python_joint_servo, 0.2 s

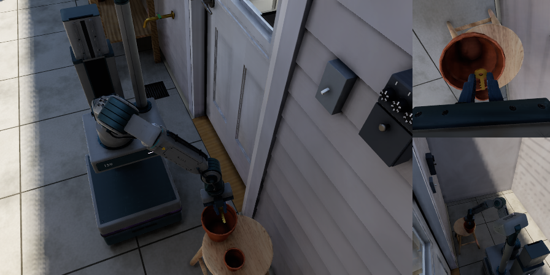R joints -1 47 43 103 -55 36 84, 546 296 628, 21 13 -97, 16 97 16, 19. Torso joints 272. Camera 1063 24 1735, -60 24 -76, 36 93 1
arm.servo_j([-0.010, 0.823, 0.745, 1.792, -0.959, 0.631, 1.460])
arm.gripper.move(0.019)
torso.move(0.272)

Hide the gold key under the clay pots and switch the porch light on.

arm.servo_j([-0.015, 0.852, 0.745, 1.776, -0.966, 0.647, 1.473])
arm.gripper.move(0.000)
torso.move(0.270)
